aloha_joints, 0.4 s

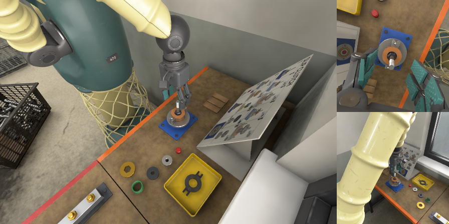R joints 149 6 34 117 -32 -44 -39, 600 15 170, 0 0 -100, -100 -3 0, 67. Torso joints 609. Base. Camera 874 -261 588, -47 40 -79, 71 70 -7
[2.595, 0.106, 0.601, 2.035, -0.560, -0.766, -0.688, 0.60, 0.609, 0.000, 0.000, 0.000]

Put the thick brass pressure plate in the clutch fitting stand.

[2.621, 0.188, 0.532, 2.082, -0.599, -0.767, -0.743, 0.60, 0.609, 0.000, 0.000, 0.000]
